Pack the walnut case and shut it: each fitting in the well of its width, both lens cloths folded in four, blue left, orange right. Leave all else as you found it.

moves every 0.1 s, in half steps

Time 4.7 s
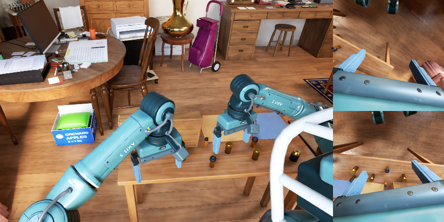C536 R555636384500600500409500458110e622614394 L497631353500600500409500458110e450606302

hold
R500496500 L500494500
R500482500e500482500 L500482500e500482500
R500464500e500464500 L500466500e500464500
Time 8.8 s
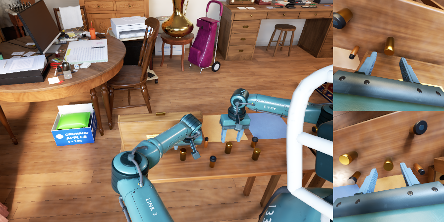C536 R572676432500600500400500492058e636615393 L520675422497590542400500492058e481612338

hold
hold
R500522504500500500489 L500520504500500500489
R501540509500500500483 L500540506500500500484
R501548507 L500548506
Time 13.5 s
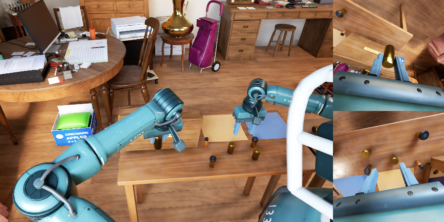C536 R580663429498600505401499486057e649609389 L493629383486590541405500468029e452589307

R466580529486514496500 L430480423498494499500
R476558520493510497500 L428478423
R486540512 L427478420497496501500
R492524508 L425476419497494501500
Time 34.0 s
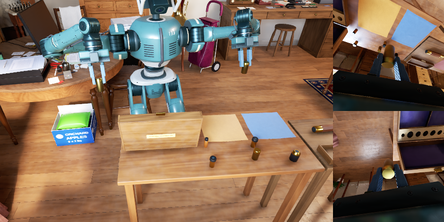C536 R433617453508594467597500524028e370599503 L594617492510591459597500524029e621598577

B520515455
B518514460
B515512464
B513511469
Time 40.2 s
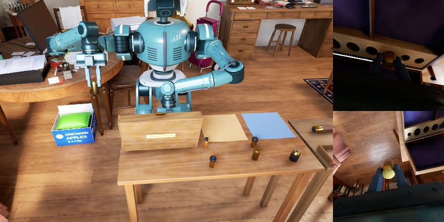C536 R428621455502595469600500506028e373600511 L506684452504590457600500509033e577617480

R581566496512500501500
R583566498514500500500 L500496500
R583566496514498500500 L500476500
R584566492512498499500e552510438 L504456500502500500505
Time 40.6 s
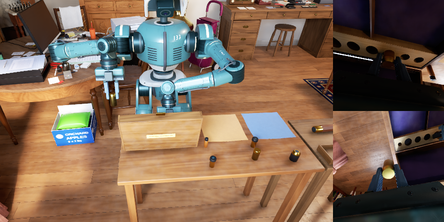C536 R447637454501598480600500507028e382603498 L506682452504590457600500509033e577616480

R582566492512498501500 L528444499504500500500
R581564494512498501500 L557446499506498501500
R583566494514500500500 L585468498510496503497
R584564492512500499500 L599490496514494504500
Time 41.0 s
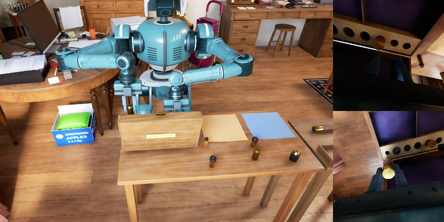C536 R464651452501599490600500507028e395607485 L517672452503592461599500510035e588609483

R582564492512498499500 L608500493514494502500
R577564493512498501500 L608502491514494502500
R563566496510500501500 L604502490514496502500
R545564497506500501500 L602502490514494502500
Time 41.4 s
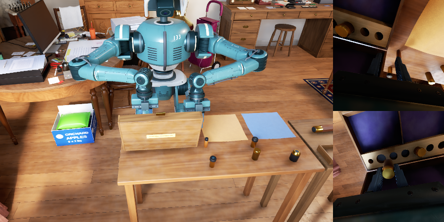C536 R481666451500600499600500508028e410613476 L540673450503596471599501514035e606608495

R522550499504500498500 L600502490514494502500
R508536501 L602502492514494502503
R502522500 L606502493514494502500
R500514500 L606500491514494502509
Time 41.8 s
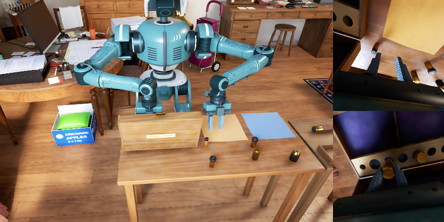C536 R484674451500600501600500508028e413618475 L558673448502598480598501518037e617608506

L606500489514494502500
R500502500 L604502486512496501506
L606502487512496501500
L606502489514494502505
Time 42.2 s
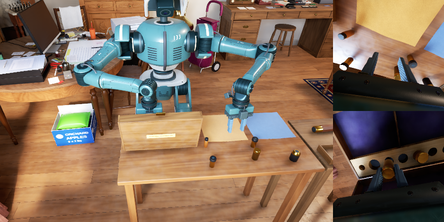C536 R484675450500600501600500508028e413618475 L584673445501600491598501522050e622609514

L598502492514494502500
L580504491512496501500
L557508493508496501500
L537512494
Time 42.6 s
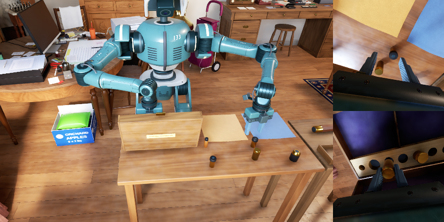C536 R484675451500600501600500508028e413618475 L601674443500600499597501525055e623609515

L519512496
L508510497500500498504
L502506498
hold
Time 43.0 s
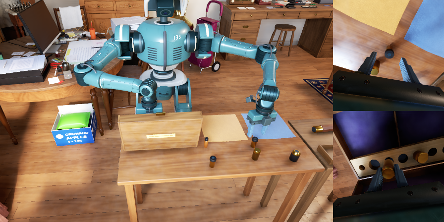C536 R484675451500600501600500508028e413618475 L604676443500600500597500526059e623610515

L500500500500500500497
hold
hold
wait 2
R500502500
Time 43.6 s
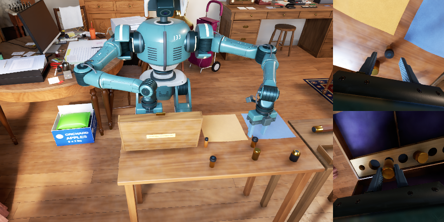C536 R484675451500600501600500508028e413618475 L604676443500600500597500526056e623610515

R500506500
R500510500
R500510500
R500510500
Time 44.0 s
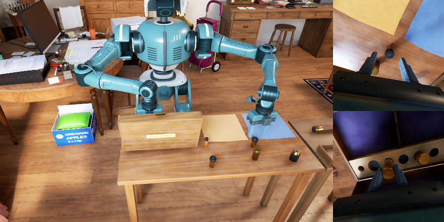C536 R484677451500600501600500508028e413619476 L604676443500600500597500525056e623610515

R500512500
R500512500
R500510500
R502510500
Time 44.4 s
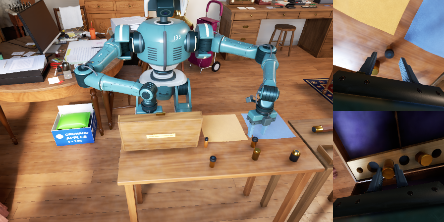C536 R484679451500600501600500508028e413620476 L604676443500600500597500525056e623610515

R502510500
R500512500
R500512500
R500512500
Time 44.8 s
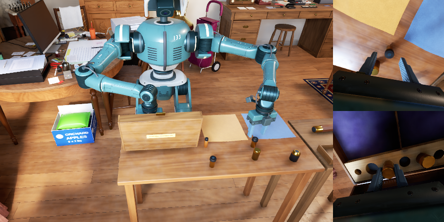C536 R484682451500600501600500508028e413621476 L604676443500600500597500526056e623610515

R500510500
R500510500
R500510500
hold
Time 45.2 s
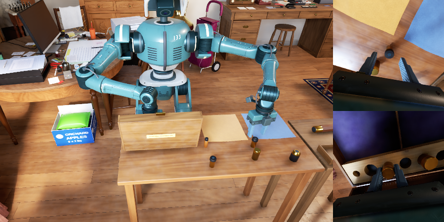C536 R484684450500600501600500508028e414622476 L604676443500600500597500526056e623610515

R500502500
hold
hold
R500500500500500500515 L502518500500500500489e500498500
R500500500500500500504 L504536500500500500484
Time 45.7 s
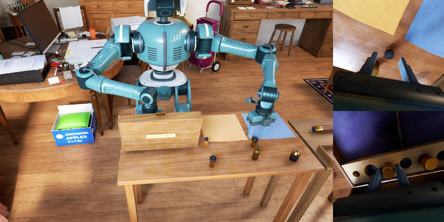C536 R484684450500600501600500508038e414623476 L604679443500600500597500526050e623610515

L504542500
L502536502500500500493
L502524500
R500496500 L502516500500500500481
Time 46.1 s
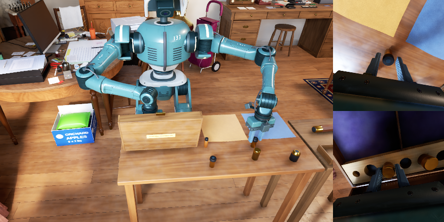C536 R484684450500600501600500508032e414623476 L605685443500600500597500526034e622612514

R500478500
R496458502
R479440508498502500505
R458432515498506500500
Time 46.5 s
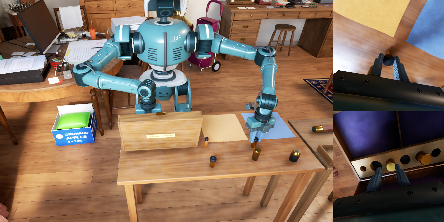C536 R481674452500600500600500507037e411619476 L605686443500600500597500525027e622612514

R435446524498512502500
R417464534498516502495e421472541 L500502500500500500490
R409474539498516500500
R407474539498516500500 L500498500
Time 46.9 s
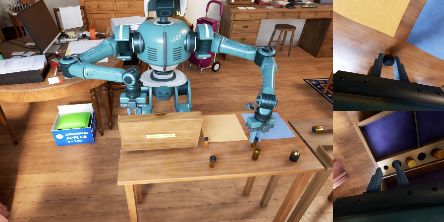C536 R466667458500600498600500498032e396613484 L605686443500600500597500525026e622612514

R405474539498516502500 L500480500
R403472537498516502500 L498454502
R405470535498516502500 L490424503
R407472537498516502500 L479412506
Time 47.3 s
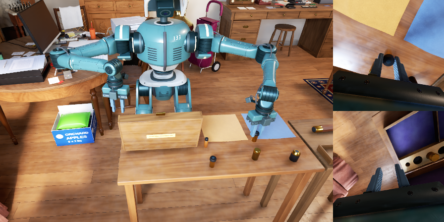C536 R444660467499600495599500484032e379610501 L603674443500600500597500525026e623610515

R407474537498516500503 L448430510500502500500
R405476539500516500500 L417462516500506500500
R403474537498516502497 L399484518500508500500e487488478
R405474537498516502495 L397494518500508500500
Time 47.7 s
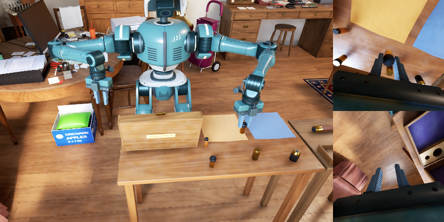C536 R423655475498600493596500473030e367608523 L586667447500600499598500521026e622606514

R416476532498514502500 L395498518500506500500
R430478528498512502500 L393498515502506502500
R449484520500510502500 L394500513502508502500
R466490512500506500500 L392500511500508500500
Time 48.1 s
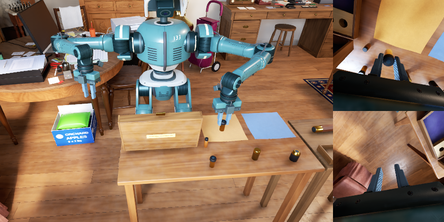C536 R410651480497600492594500465030e364607541 L564667450500600500599500516026e616606505

R477494507500504500500 L392498511500506500500e454492448
R485496504 L392496511500506500500
R492498501 L394498511500508502500
R498500500 L396502512500508502500
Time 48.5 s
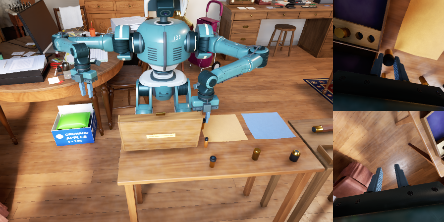C536 R407650481497600492593500464030e364607544 L541666453500600500599500511026e605605494

L406514509500506502500
L425524507500504500500
L455532503
L482532502
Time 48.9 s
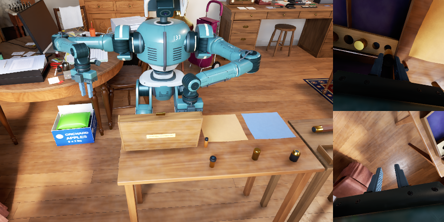C536 R407650481497600492593500464030e364607544 L527671454500600500600500509026e594607487

L496524500
L500516500
L502508500500502500500
hold
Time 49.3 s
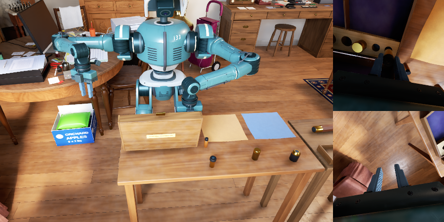C536 R407650481497600492593500464030e364607544 L527675454500600500600500508026e594609486

hold
hold
L498502500
L498506500
L498510500
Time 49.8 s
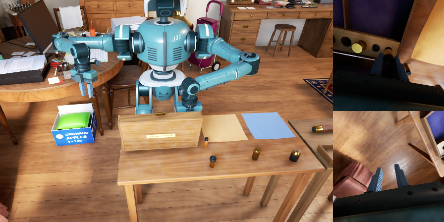C536 R407650481497600492593500464030e364607544 L527675454500600500600500508026e594610486

L500512500
L500512500
L500512500
L498512500
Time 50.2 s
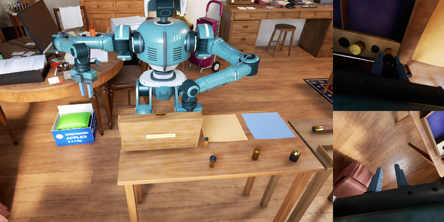C536 R407650481497600492593500464030e364607544 L527678454500600500600500508026e594611486

L500512500
L500512500
L500512498
L500510498
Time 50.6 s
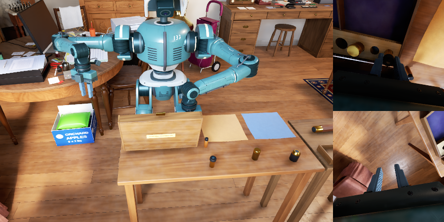C536 R407650481497600492593500464030e364607544 L527681454500600500600500508026e593612486

L500510500
L500512500
L500512500
L500512500
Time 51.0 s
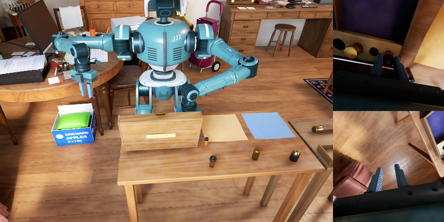C536 R407650481497600492593500464030e364607544 L527683454500600500600500508026e593613486

L500512500
hold
hold
L500502500500500500515
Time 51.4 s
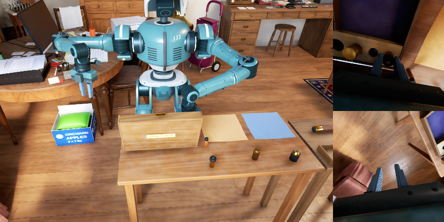C536 R407650481497600492593500464030e364607544 L527684454500600500600500508026e593614486

L500502500500500500505
hold
hold
L500496500
L500478500
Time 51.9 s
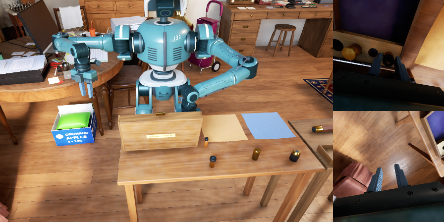C536 R407650481497600492593500464030e364607544 L527684454500600500600500508031e593614486

L504454500e510468503
L528442503500496500505
L558446503500492500500
L585466494500490500500
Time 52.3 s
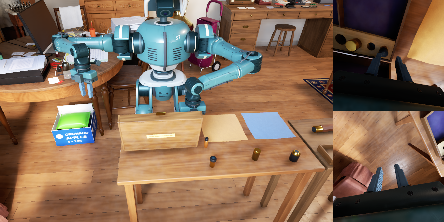C536 R407650481497600492593500464030e364607544 L533674454500600500599500511036e598608489

L601488484500488500500
L606498471500486500500
L606500460500486500506
L602500456502486500500
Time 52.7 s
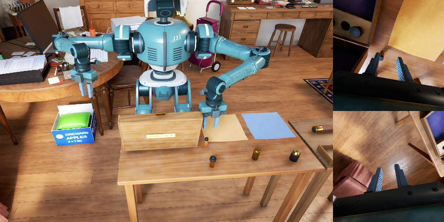C536 R407650481497600492593500464030e364607544 L554672448500600499598501520042e610608499

L601502452500484498505
L601502450500486498500
L599502447500486500505
L599502447500486500500
